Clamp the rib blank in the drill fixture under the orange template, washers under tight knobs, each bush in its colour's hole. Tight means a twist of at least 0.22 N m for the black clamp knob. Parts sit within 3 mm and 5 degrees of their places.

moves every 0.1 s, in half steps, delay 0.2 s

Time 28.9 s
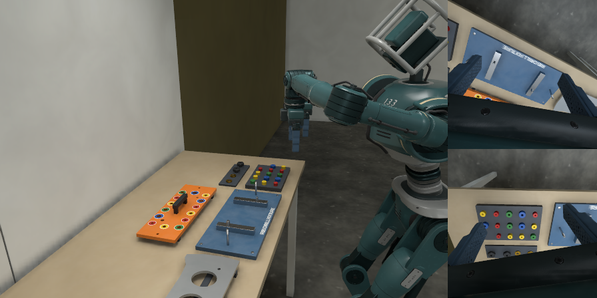C520 R576615609500600500492500400110e611592668 L555606542500600500492500400110e572554469

hold
B501501499
B504505496
B509509492
B513514488
B517519484
B521523481
B525527477
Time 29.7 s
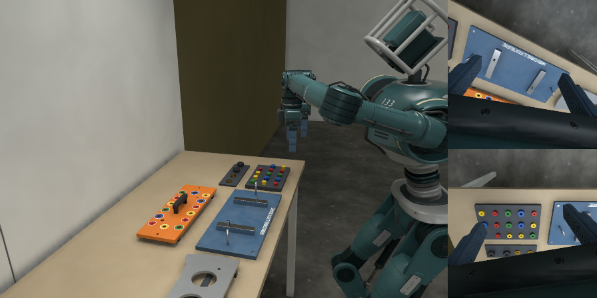C520 R574615608500600500490500401110e610592666 L552605541500600500489500401110e567554467

B528530475
B531532472
B533534470
B535536468
B536538468
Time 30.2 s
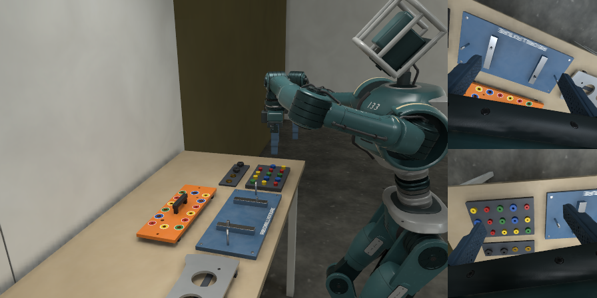C520 R565615602500600500482500402110e606592657 L538605537500600500481500402110e546554463

B536538468
B536538467
B536537467
B534536469
B532534471
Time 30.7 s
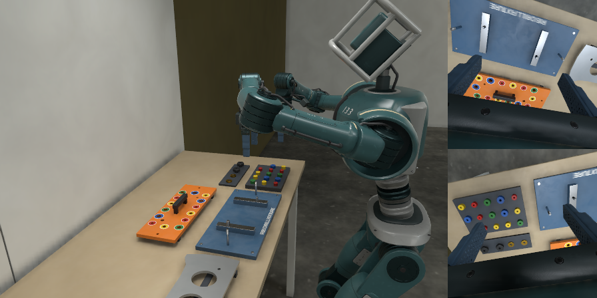C520 R552615595500600500470500405110e599592645 L517605534500600500470500405110e516554459

B530531473
B528529475
B524526478
B520522481
B516517485
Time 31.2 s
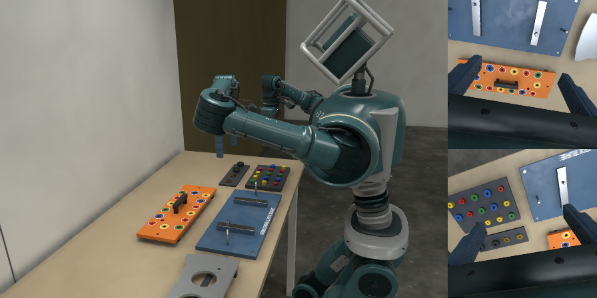C520 R540615590500600500460500408110e591592635 L498606534500600500460500408110e490554459

B512513489
B508508493
B504504497
hold
hold
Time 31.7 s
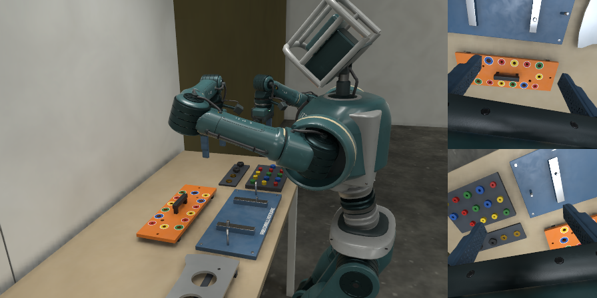C520 R533615589500600500456500410110e587592631 L489606534500600500455500411110e477554460

hold
hold
R484522516500500500460e511494503 L497516474500498500460
R466544533500500500460e516486504 L492532447500498500460
R454562548500498500460e516482504 L487546422500496500460
